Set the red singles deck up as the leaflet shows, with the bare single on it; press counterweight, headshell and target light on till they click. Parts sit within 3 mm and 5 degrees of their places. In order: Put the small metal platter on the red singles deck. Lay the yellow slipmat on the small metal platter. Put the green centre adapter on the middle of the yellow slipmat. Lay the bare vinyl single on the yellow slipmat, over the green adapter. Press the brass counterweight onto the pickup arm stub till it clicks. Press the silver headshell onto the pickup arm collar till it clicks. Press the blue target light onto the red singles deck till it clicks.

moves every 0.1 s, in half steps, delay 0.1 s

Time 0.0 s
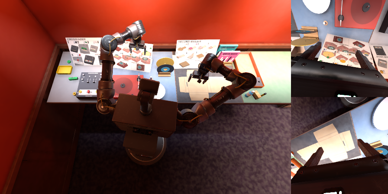C566 R605755400500600500401500515110e644678354 L482736458500600500401500515110e442664411

hold
B500500503
B500500509
B500500519
B500500529
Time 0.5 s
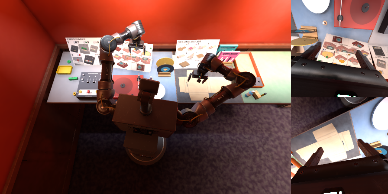C566 R604755402500600500401500513110e643678356 L480736458500600500401500514110e441664411

R495498503 L494500500 B500500538
B500500546
B500500554
R498500499 L498500499 B500500561
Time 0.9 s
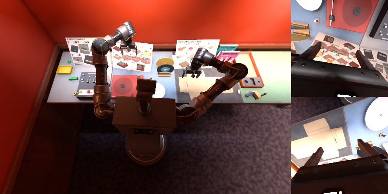C566 R590755414500600500400500502110e636678371 L461736454500600500400500502110e429664404

B500500566
B500500572
L496500499 B500500577
B500500580
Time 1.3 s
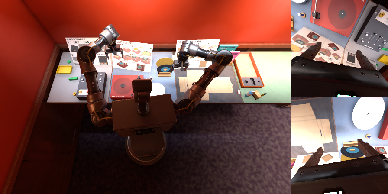C566 R566755430500600500402500481110e620678396 L430736443500600500402500481110e411664388

R496498499 B500500581
B500500585
B500500584
B500500582
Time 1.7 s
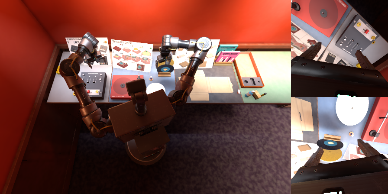C566 R537755441500600500408500461110e594678422 L401736425500600500408500461110e392664364

B500500580
B500500577
B500500572
B500500567
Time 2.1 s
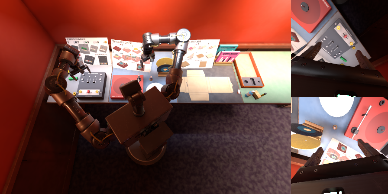C566 R503755445500600500420500440110e562678441 L375736399500600500420500440110e380664337

R502500501 B500500561
B500500553
L504500501 B500500546
B500500536
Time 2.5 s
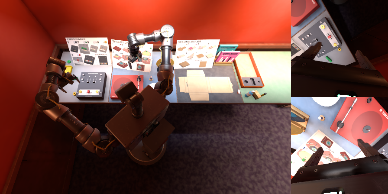C566 R476755444500600500432500427110e536678450 L359736374500600500432500427110e375664314

R504500501 B500500528
L503498503 B500500519
R504500501 B500500509
R504500501 B495500502
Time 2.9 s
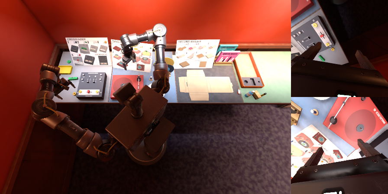C566 R463755441500600500439500421110e523678453 L353736361500600500439500421110e375664304

B484500499
L504498499 B470500499
R509494492 B458500499
B448500500
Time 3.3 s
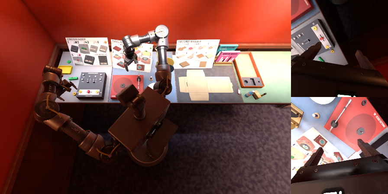C566 R470756437501600499439500421110e528678449 L359737357501600499439500421110e380664300

B440500500
B437500500
B440500500
B445500500
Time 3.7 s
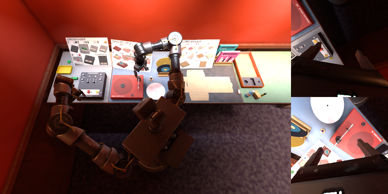C566 R491755420500600500439500421110e547678434 L381735340500600500439500421110e399664285

B453500500
B465500500
B477500500
B491500498
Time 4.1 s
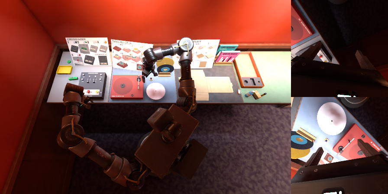C566 R506754409500600500439500421110e563678422 L395735329500600500439500421110e415664273

B499500488
B501500472
R501502504 L500502506 B500500456
B500500442
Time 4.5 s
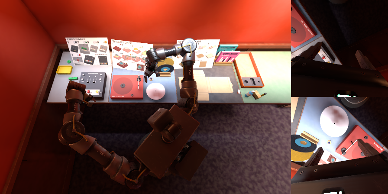C566 R512755410501600500435500424110e570678419 L397736337501600500435501424110e417664276

R513498500 B500500434
L506496500 B500500430
R500500500 L499500502 B500500433
B501500440
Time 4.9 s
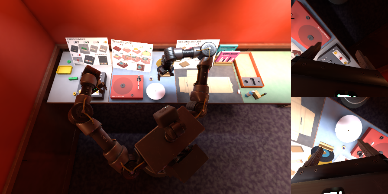C566 R542755413500600500422500438110e598678412 L416735363500600500421500438110e421664299

B501500451
B500500466
R497500497 L497500495 B499500484
R494498498
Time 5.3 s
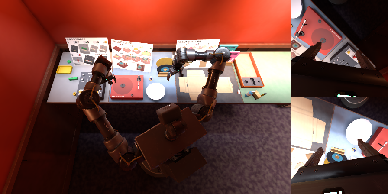C566 R561755412500600500414500449110e618678402 L429736379500600500414500449110e427664317

hold
L494502498
hold
hold
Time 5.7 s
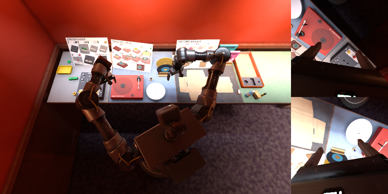C566 R559755412500600500414500449110e619678401 L427736378500600500414500449110e427664317

hold
R501500498
hold
hold
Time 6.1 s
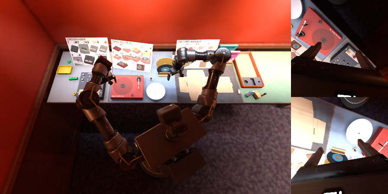C566 R560755412500600500414500449110e619678401 L428736378500600500414500449110e427664317

hold
L510524508511504493500
L518548515520506484500e434532465
L520560515527506477500
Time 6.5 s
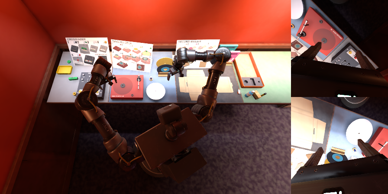C566 R560755412500600500414500449110e619678401 L429739379503600504413504450110e425665316

L521556513527506477500
L527554509527504477500
L532552506525502477494
L535548503523502476500
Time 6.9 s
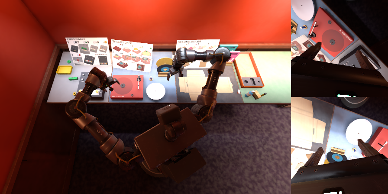C566 R559755412500600500414500449110e619678401 L434750382518596520414526456110e410676308

L534544501522502478468
L530538498519500481500
L527532494516498484463
L525526496513498486500
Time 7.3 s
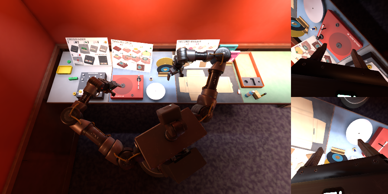C566 R560755412500600500414500449110e619678401 L440758382531589533419543461071e400688301

L525524496511500487464
L527526494511500485500
L532530492514498484487e481544475
L537536491515496482500
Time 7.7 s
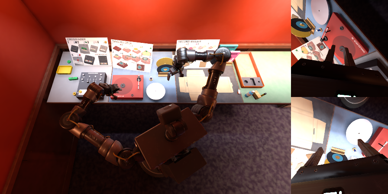C566 R560755412500600500414500449110e619678401 L445763381539583540424554464026e395697296

L541536493517494482500
L545536492517494480500
L550536489518494479500
L554538491516492478500
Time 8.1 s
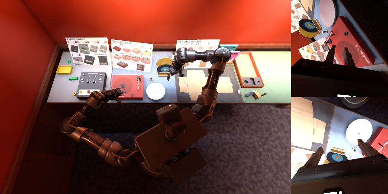C566 R560755412500600500414500449110e619678401 L452770379546574549431565467026e391708291

L554538491515492480500
L552534490515492480500
L548532489515492482500
L550534489515490482500e506568483
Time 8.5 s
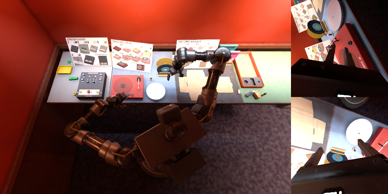C566 R560755412500600500414500449110e619678401 L464778377554560559445578472026e390722287

L556538491515488480500e511576485
L558538492515488482500
L553534495514488484500
L553532495512488483500
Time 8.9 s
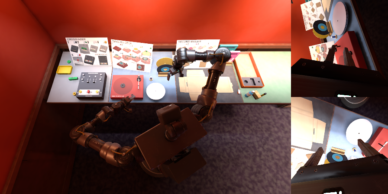C566 R560755412500600500414500449110e619678401 L475785375556547569457587476026e392737284

L554532497512486483500
L558532498515484482500
L559534499515484482500
L555534500514484484500
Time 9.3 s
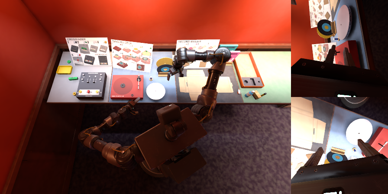C566 R560755412500600500414500449110e619678401 L486792375553534577470593480026e399753282

L550532502513484487500e558580492
L554534503513482486500e570584492
L559536505513480486500e584590490
L560538503513482486500e589590488
